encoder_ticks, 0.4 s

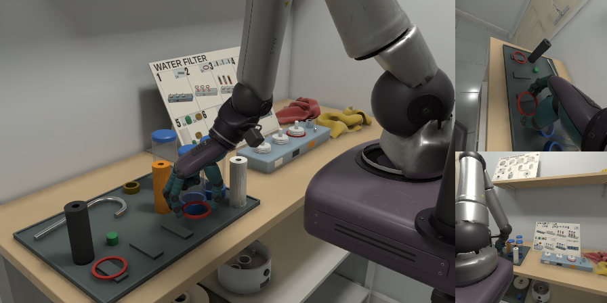R joints -38 35 -31 134 113 43 -146, 380 149 65, 0 0 -100, 57 82 0, 52, tips 15 13 124, 24 81 126, 6 80 125, -9 41 57, -21 40 52. Torso joints 754. Base. Camera -124 648 484, 60 -70 -39, -76 -65 0
1614,2446,1701,3575,3336,2532,386,52,15,13,124,24,81,126,6,80,125,-9,41,57,-21,40,52,754,0,0,2048

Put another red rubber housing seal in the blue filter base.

1698,2210,1561,3708,3037,2526,446,38,16,25,123,23,74,125,6,74,124,-10,43,56,-21,41,51,754,0,0,2048
